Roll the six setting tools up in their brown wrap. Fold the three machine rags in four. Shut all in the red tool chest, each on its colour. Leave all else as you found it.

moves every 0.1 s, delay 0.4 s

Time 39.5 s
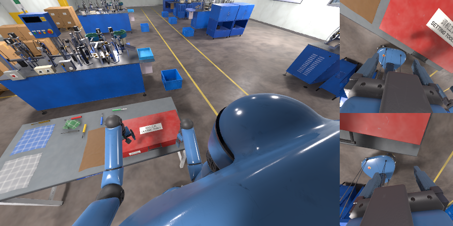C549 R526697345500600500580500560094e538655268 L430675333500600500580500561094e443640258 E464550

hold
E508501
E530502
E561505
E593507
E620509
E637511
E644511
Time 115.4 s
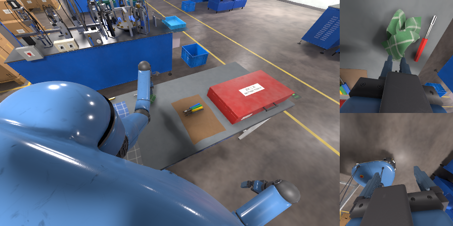C555 R618695252500600500585500448094e551653212 L459661412500600506455495589024e461628334 E532555

L477506510
L483505507
L491503503
hold
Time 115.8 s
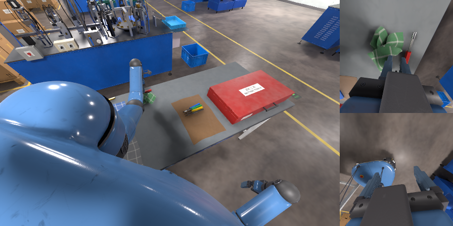C555 R618695251500600500585500448094e551653212 L443664418499600499455500589024e454619341 E532555

hold
hold
hold
L499503503
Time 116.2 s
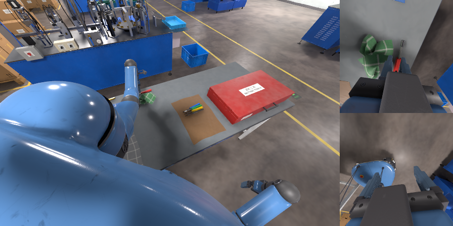C555 R618695251500600500585500448094e551653212 L435666421500600500454500589024e449614344 E532555

L497507505500500500503
L496511505500501500500
L497513504500501500497
L498514503500501500500
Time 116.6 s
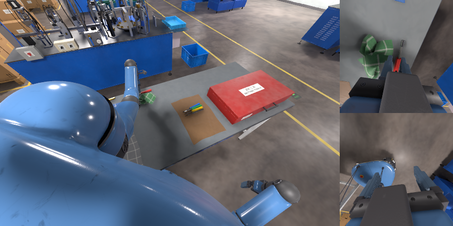C555 R618695252500600500585500448094e551653212 L435666422500600500454500589024e449615344 E532555

L499513502
L500512501
L500512500
L500510500
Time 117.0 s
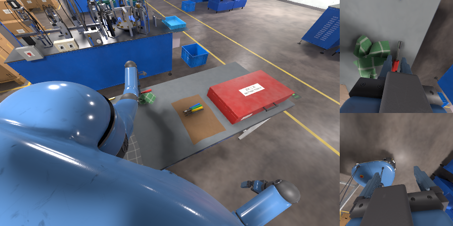C555 R618695252500600500585500448094e551653212 L434671424500600500455500589027e449612345 E532555

L500507500
hold
hold
hold
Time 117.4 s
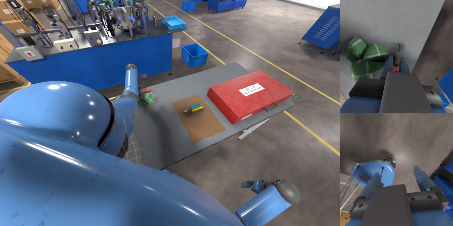C555 R618695252500600500585500448094e551653212 L433677424500600500456500590021e448610346 E532555

hold
L500500500500500500493
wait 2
L500499500500500500494
hold
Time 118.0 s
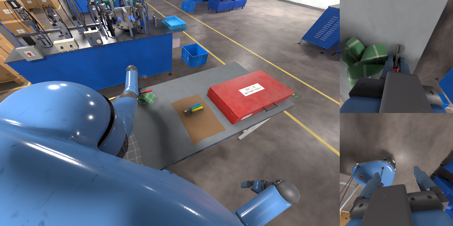C555 R618695252500600500585500448094e551653212 L433679424500600500456500590021e448610347 E532555

L500500500500500500497
hold
hold
hold
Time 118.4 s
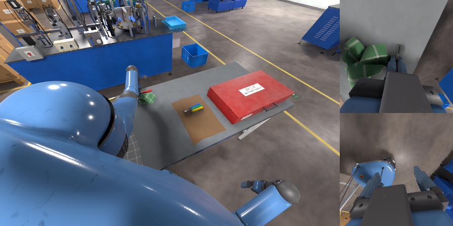C555 R618695252500600500585500448094e551653212 L433679424500600500456500590008e448610347 E532555

L500500499500500500497
hold
hold
L501486500
L503472500
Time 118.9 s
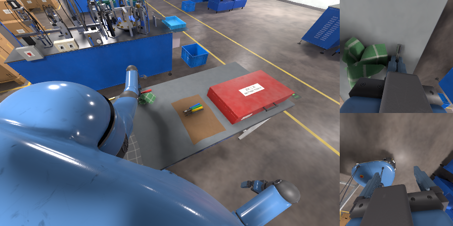C555 R618695252500600500585500448094e551653212 L433679424500600500456500590007e448609347 E532555

L506468497
L510471494500500499500
L517480492
L524491489500501500500
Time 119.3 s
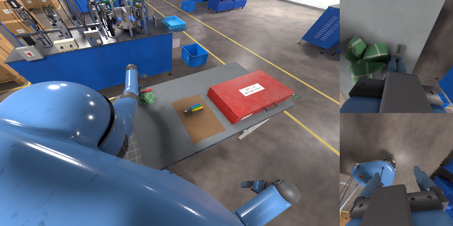C555 R618695251500600500585500448094e551653212 L434675424500600500456500590007e449610346 E532555

L531497487
L538497485
L542497483502500500500
L544498482504500500500
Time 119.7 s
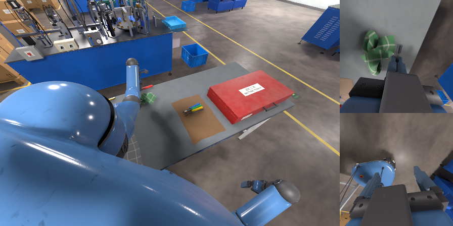C555 R618695252500600500585500448094e551653212 L440664421500600501456500590007e451615344 E532555

L545499481506501499500
L545499481508501498500
L543500481507500498500
L541500481504500498500
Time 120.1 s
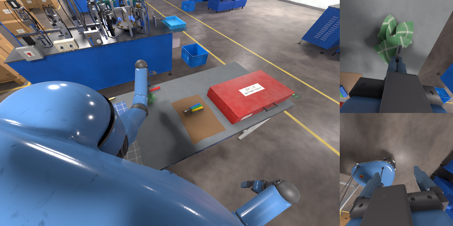C555 R618695251500600499585500448094e551653212 L457663414499600503457497590007e459624337 E532555

L539500482502500497500
L538500483502500497500
L538500483502501497500
L538501483501501497500
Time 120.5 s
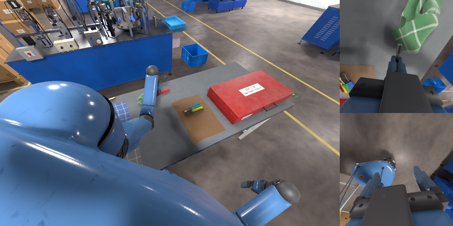C555 R618695252500600500585500448094e551653212 L477663406501599514457488589007e468634326 E532555

L539501482500500497500
L539500482499500497500
L539501482499500497500
L539503482499500497500
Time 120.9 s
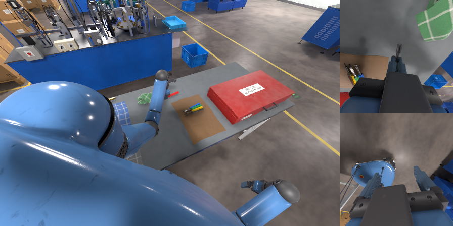C555 R618695252500600500585500448094e551653212 L494663399505598517457487589007e474638319 E532555

L538502481498500498500
L537501480498500499500
L537502480498501499500
L536504481497501499500
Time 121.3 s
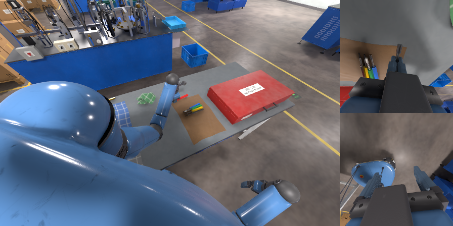C555 R618695252500600500585500448094e551653212 L512664391509598516457490589007e479640315 E532555

L533505483496500500500
L528507484496500502500
L521507487497500502500
L514505491498500501500
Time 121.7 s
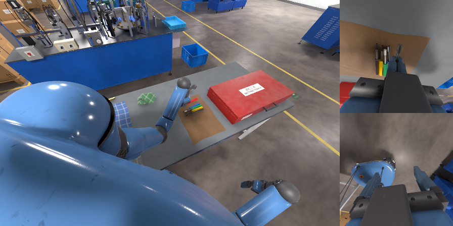C555 R618695252500600500585500448094e551653212 L529665382511599513457493590007e486640312 E532555

L507502495499500501500
L502500498
hold
hold
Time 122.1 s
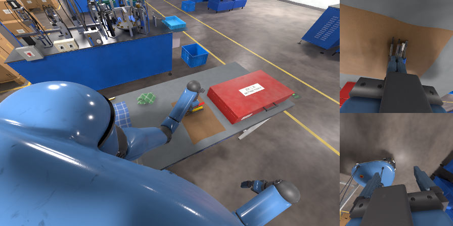C555 R618695252500600500585500448094e551653212 L540668376508599508457497590007e491638311 E532555

L499502500499500501500
L498504500497500502500
L498504501
L498504501499501502500
L498504501499501502500
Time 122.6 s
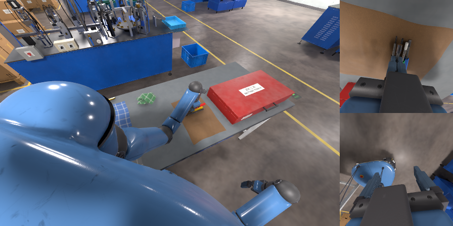C555 R618695252500600500585500448094e551653212 L541669375507599507457497590007e493638311 E532555

L498503501499500502500
hold
hold
hold
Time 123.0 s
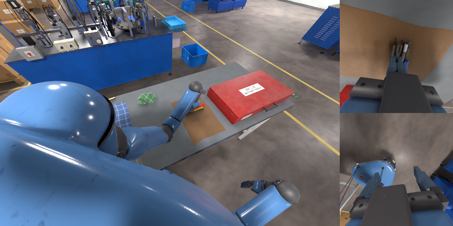C555 R618695251500600500585500448094e551653212 L540671375504600504458498591007e493637312 E532555

L500500500
L500502500
L500503500
L500503500
L500502500
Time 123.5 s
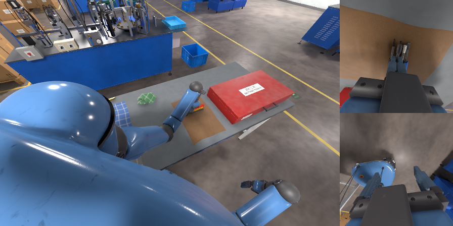C555 R618695252500600500585500448094e551653212 L540672376503600503458499591007e494636313 E532555

L500502500
L500503500
L500503500
L501503500
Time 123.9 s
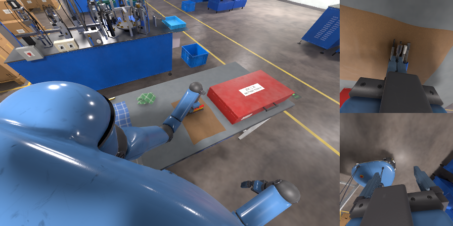C555 R618695252500600500585500448094e551653212 L540673376503600503458499591007e493637312 E532555

L501503500
L500502501
L500500500
hold
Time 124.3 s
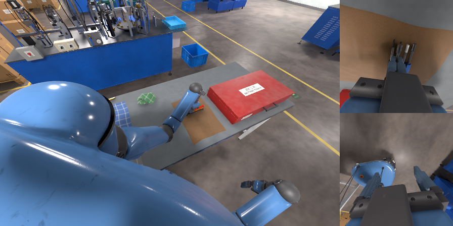C555 R618695252500600500585500448094e551653212 L540674376503600503458499591007e493637312 E532555

L500500500
hold
hold
hold
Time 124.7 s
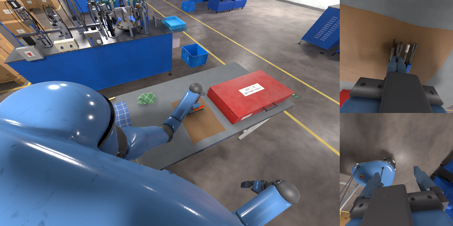C555 R618695252500600500585500448094e551653212 L540675376503600503458499591007e493637313 E532555

L500500500500500500506
hold
hold
hold
hold
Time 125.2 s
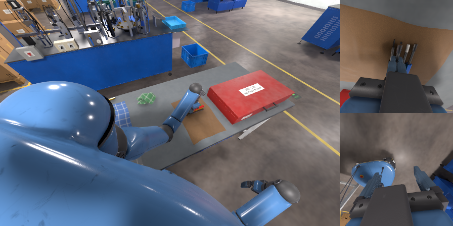C555 R618695252500600500585500448094e551653212 L540675376503600503458499591007e493637312 E532555

hold
L500486501502500497500
L499474503504500493504
L496477503504499494500
L492486502504499496500
L487492503504500497500
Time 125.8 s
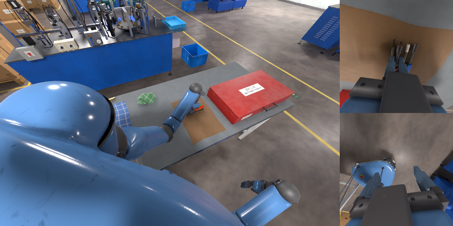C555 R618695252500600500585500448094e551653212 L540675376503600503458499591013e493637312 E532555

L481495504503500498500
L476496505504500499500
L472497506504500499500
L467497507504500500500
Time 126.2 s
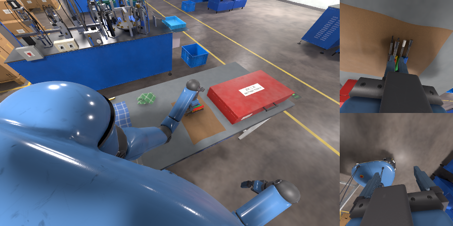C555 R618695252500600500585500448094e551653212 L539666377511599509457496590015e491638311 E532555

L464497507504499501500
L461498508504499501504
L458498509504500501500
L455498510504500502500
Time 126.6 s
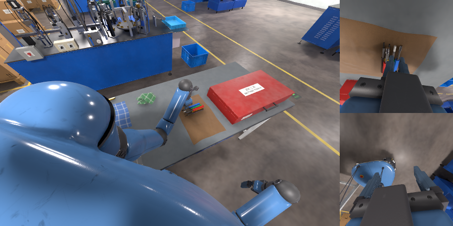C555 R618695252500600500585500448094e551653212 L528664379514598515457492590017e485642309 E532555

L452497510504499503503
L450498510503499503500
L448499510502500504500
L447500510502500504500
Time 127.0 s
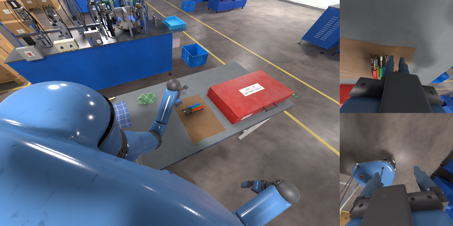C555 R618695252500600500585500448094e551653212 L511663383512597521456486589017e477645306 E532555

L446501510501499504500
L445501509501499505505
L445500508500499505503
L445499507499499505500
